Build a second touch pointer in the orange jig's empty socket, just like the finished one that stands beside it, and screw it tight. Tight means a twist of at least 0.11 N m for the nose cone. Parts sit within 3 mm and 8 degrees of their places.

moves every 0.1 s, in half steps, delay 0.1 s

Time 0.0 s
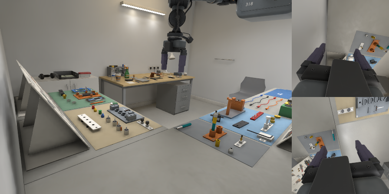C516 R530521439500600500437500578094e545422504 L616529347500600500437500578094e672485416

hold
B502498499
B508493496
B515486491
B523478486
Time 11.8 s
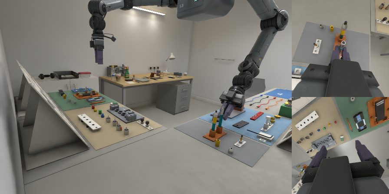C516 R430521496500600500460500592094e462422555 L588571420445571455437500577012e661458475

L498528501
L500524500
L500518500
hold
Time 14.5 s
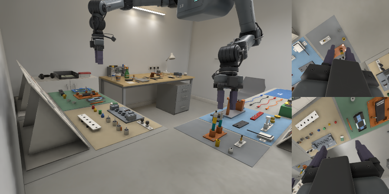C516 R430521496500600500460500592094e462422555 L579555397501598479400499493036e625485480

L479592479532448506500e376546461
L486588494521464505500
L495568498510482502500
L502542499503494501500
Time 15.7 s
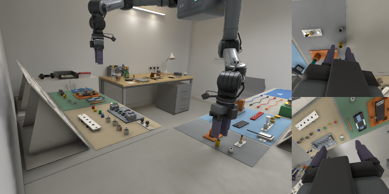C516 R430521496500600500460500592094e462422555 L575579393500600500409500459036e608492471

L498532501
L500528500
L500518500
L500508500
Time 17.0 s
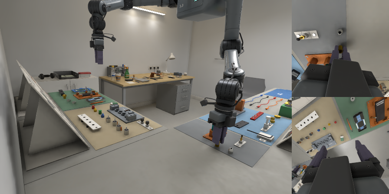C516 R430521496500600500460500592094e462422555 L574585393500600500409500459014e608492468

hold
L500492500
L500482500
L500466500
L500456500
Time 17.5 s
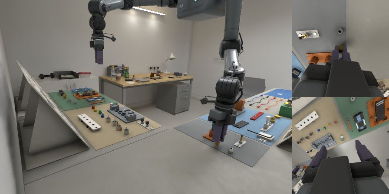C516 R430521496500600500460500592094e462422555 L574581393500600500409500459014e608492470

L500462500
L500476500
hold
L500498500
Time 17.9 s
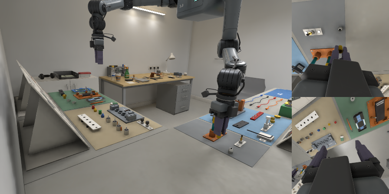C516 R430521496500600500460500592094e462422555 L574575393500600500409500459014e607492472

hold
hold
Le507500492
Le519500484
Le526500476
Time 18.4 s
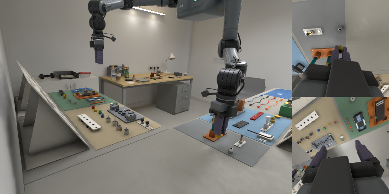C516 R430521496500600500460500592094e462422555 L574575393500600500409500459014e609492471

Le526498472
L500500500e527498469
Le528496466
Le531496463
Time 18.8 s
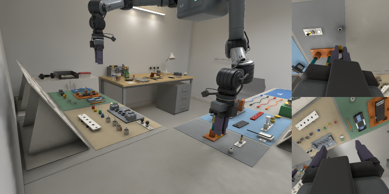C516 R430521496500600500460500592094e462422555 L574575393500600500409500459014e616491464

Le532494457
Le533490455
Le535486449
Le537484444
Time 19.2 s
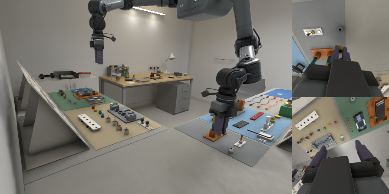C516 R430520496500600500460500592094e462422555 L574575393500600500409500459014e624489454

Le538480441
Le536476438
Le534472434
Le531470431
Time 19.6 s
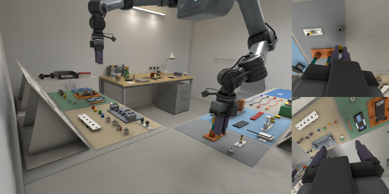C516 R430521496500600500460500592094e462422555 L574575393500600500409500459014e633484441

L501492502501502502500e528468439
L504466507501508502500e524474468
L512440519502518499500e528480493
L519422535500532500500e541468489
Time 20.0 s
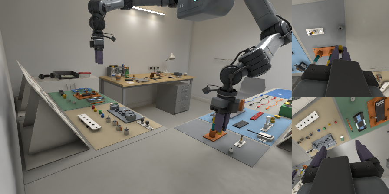C516 R430521495500600500460500592094e462422555 L575568395500600500406500466014e639478433

L526416548500544500500e554452478
L533424562502550499500e561436470
L533440571502554499500e557436481
L533450571502556499500
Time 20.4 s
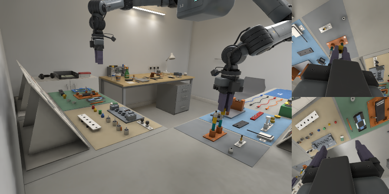C516 R430521495500600500460500592094e462422555 L582552408500600500400500501014e652465428

L529464564500552500500
L521498548500542500500
L516532532500530500500e516500541
L511548517500516500500e506512544
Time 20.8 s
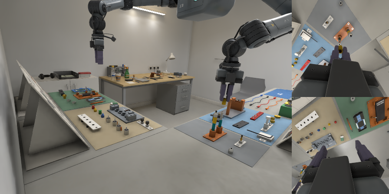C516 R430521495500600500460500592094e462422555 L587551419500600500406500533014e659460433

L505546506500506500500
L502528499
L500512500
hold
